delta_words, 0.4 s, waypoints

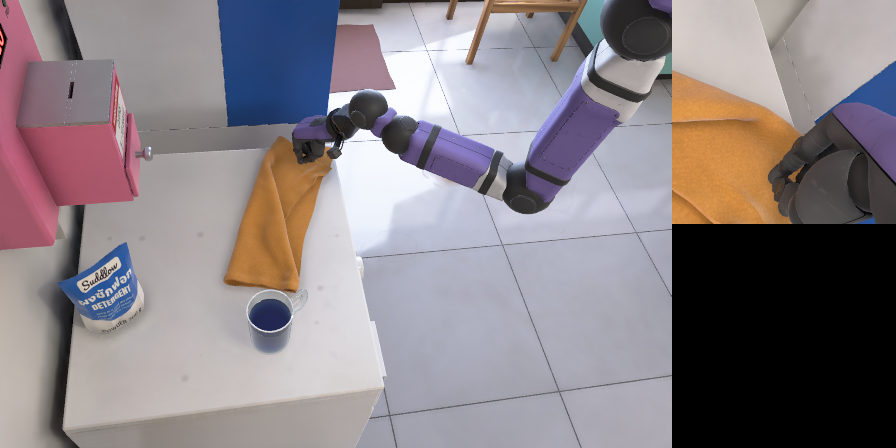R 29 961 848, 1 100 -1, -86 1 52, 0, tips 16 55 117, 22 62 123, 5 43 118, -13 53 120, -28 55 107. Base. Camera 1009, 8 81 58, 100 -9 0

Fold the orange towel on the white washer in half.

R right 16 down 1 near 6 tipaway 2 cw 2 tipleft 4 open 40t498464504i500513501m498532505r500521500l501521500 B500500500
